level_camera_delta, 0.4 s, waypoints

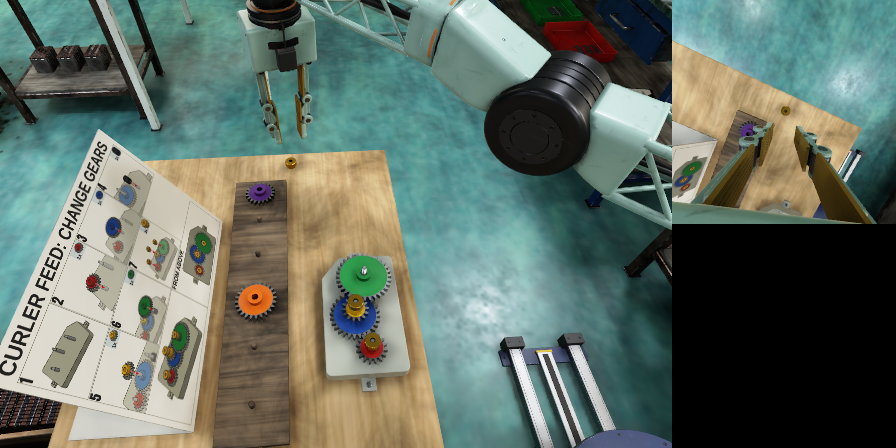R -104 579 719, 0 100 0, 94 0 35, 42. Base. Camera 719, 0 78 62, 100 1 0

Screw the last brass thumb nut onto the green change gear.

R500550501500463500500 B500500500
